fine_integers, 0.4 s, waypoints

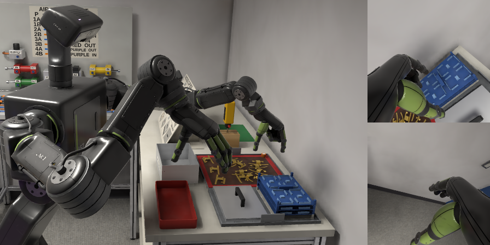R 462 -170 363, 0 0 -100, 100 0 0, 96, tips 15 -12 123, 21 106 124, 4 106 125, -13 107 122, -28 104 102. L 609 313 227, -2 -1 -100, -97 -23 2, 52, tips 15 -1 126, 15 -92 126, 6 -44 74, -10 -40 65, -21 -39 60. Base. Camera 613 -1026 754, -21 92 -33, 97 24 5
46154,-17021,36332,-22213,-22210,23,9600,1499,-1197,12309,2111,10564,12424,397,10618,12530,-1253,10668,12163,-2814,10436,10223,60940,31303,22687,24482,-19438,-152,5193,1526,-103,12598,1518,-9241,12645,631,-4352,7415,-1022,-4015,6547,-2144,-3885,5963,0,0,0

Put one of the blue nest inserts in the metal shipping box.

46102,-17011,36341,-22209,-22214,11,9600,1493,-1193,12310,2112,10562,12425,393,10616,12531,-1256,10666,12164,-2816,10434,10224,67287,35153,13574,25749,-18036,19,5154,1515,-133,12473,1521,-9240,12599,632,-4363,7366,-980,-4033,6567,-2060,-3921,5992,-17,9,2
